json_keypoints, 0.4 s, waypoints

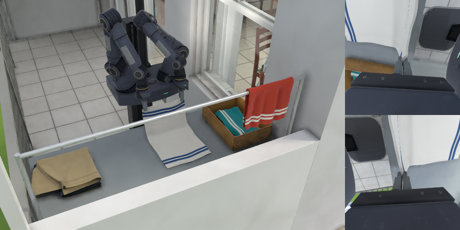R 323 -135 952, 17 0 -99, 99 1 17, 3. L 324 97 952, 18 0 -98, -98 -1 -18, 3. Base. Camera 1867 -688 2143, -72 34 -60, 43 90 0
{"right": {"points": [302.3, -134.4, 1070.1, 311.5, -134.6, 949.9, 334.2, -134.5, 953.8]}, "left": {"points": [303.0, 97.8, 1069.7, 312.9, 97.3, 949.5, 335.4, 97.6, 953.6]}, "base": [0.0, 0.0, 0.000]}

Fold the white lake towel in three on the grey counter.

{"right": {"points": [304.1, -134.4, 1069.6, 313.6, -134.7, 949.5, 334.4, -134.6, 953.0]}, "left": {"points": [304.9, 97.8, 1069.3, 315.1, 97.4, 949.3, 335.5, 97.6, 952.8]}, "base": [0.8, 0.0, 0.000]}
